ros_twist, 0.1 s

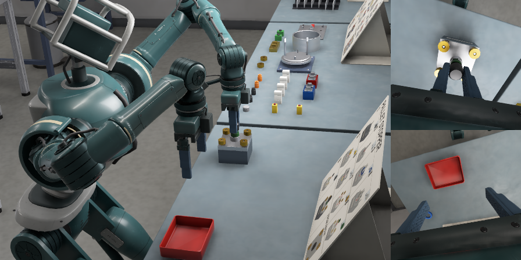R 396 -208 211, 0 0 -100, 0 100 0, 110. L 396 173 100, 0 0 -100, -4 100 0, 25. Base. Camera 796 -1417 943, -27 84 -46, 96 27 -7

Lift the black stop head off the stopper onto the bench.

right_twist: {linear: {x: 0.000, y: 0.000, z: 0.000}, angular: {x: 0.00, y: 0.00, z: 0.00}}
right_gripper: {position: 0.110}
left_twist: {linear: {x: 0.000, y: 0.000, z: 0.000}, angular: {x: 0.00, y: 0.00, z: 0.00}}
left_gripper: {position: 0.000}
cmd_vel: {linear: {x: 0.000, y: 0.000}, angular: {z: 0.00}}
